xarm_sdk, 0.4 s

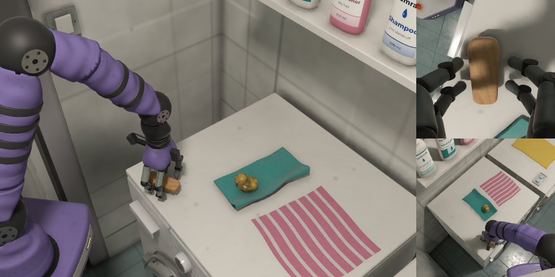R 328 268 27, 0 0 -100, 29 96 0, 56, tips 19 -36 147, 18 37 147, -18 36 147, -18 -37 147. Camera 570 -466 941, -12 70 -71, 99 15 -2
arm.set_servo_cartesian([327.6, 268.5, 26.7, -179.8, 0.0, 163.0])
arm.set_gripper_position(379)
arm.move_thumb(18.7, -35.7, 147.0)
arm.move_index(18.4, 36.6, 146.9)
arm.move_middle(-18.4, 35.9, 146.8)
arm.move_ring(-18.4, -36.5, 146.8)

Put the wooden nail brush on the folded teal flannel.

arm.set_servo_cartesian([329.0, 267.5, 26.6, -179.8, 0.0, 162.8])
arm.set_gripper_position(122)
arm.move_thumb(18.7, -24.3, 145.8)
arm.move_index(18.4, 23.9, 146.0)
arm.move_middle(-18.4, 24.2, 145.7)
arm.move_ring(-18.4, -24.8, 145.9)
